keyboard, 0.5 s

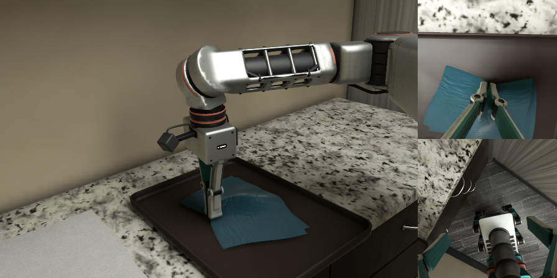R 600 217 680, 0 100 0, 99 0 -14, 144. L -15 424 660, 0 100 0, -44 0 90, 3. Camera 1376, -2 39 92, 100 5 0

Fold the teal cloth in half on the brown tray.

L> a22 f11 s11 z3
